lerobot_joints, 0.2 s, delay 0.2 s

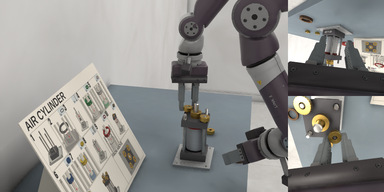R joints -18 52 26 65 1 37 85, 516 -40 142, 0 1 -100, 93 37 0, 25. L joints 4 52 64 95 -32 -80 -20, 350 90 80, 66 -48 -58, 59 81 0, 42. Torso joints 888. Base. Camera 173 1162 633, 34 -87 -35, -93 -37 1
{"right_j1.pos": -17.9, "right_j2.pos": 51.5, "right_j3.pos": 26.0, "right_j4.pos": 65.1, "right_j5.pos": 0.6, "right_j6.pos": 37.4, "right_j7.pos": 85.4, "right_grip.pos": 26, "left_j1.pos": 3.6, "left_j2.pos": 51.6, "left_j3.pos": 64.2, "left_j4.pos": 95.3, "left_j5.pos": -32.1, "left_j6.pos": -80.3, "left_j7.pos": -19.6, "left_grip.pos": 45, "t1.pos": 887.7, "forward.pos": 0.0, "left.pos": 0.0, "turn_left.pos": 0.0}

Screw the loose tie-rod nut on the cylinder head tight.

{"right_j1.pos": -17.9, "right_j2.pos": 51.7, "right_j3.pos": 25.8, "right_j4.pos": 65.0, "right_j5.pos": 0.7, "right_j6.pos": 37.9, "right_j7.pos": 92.6, "right_grip.pos": 37, "left_j1.pos": 3.5, "left_j2.pos": 51.6, "left_j3.pos": 64.2, "left_j4.pos": 95.3, "left_j5.pos": -32.0, "left_j6.pos": -80.3, "left_j7.pos": -19.5, "left_grip.pos": 45, "t1.pos": 887.7, "forward.pos": 0.0, "left.pos": 0.1, "turn_left.pos": 0.0}
